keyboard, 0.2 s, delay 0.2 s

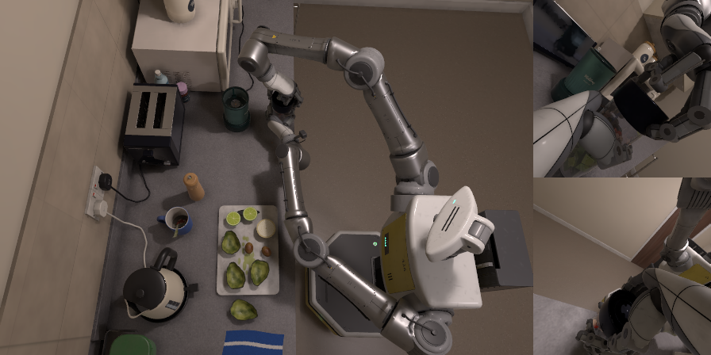R 100 1139 727, 0 100 0, 95 0 -30, 73, tips 11 7 134, 26 95 136, 8 97 135, -11 46 60. L 112 1205 748, 31 15 94, 95 0 -31, 40, tips 15 -28 132, 24 -99 138, 6 -69 135, -12 -85 131. Camera 2219, 3 94 35, 100 -4 0

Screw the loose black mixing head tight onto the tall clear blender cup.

R> d2 e18 x15 L> x15 thumb 0 0 -1 index 1 -1 0 ring -1 1 0
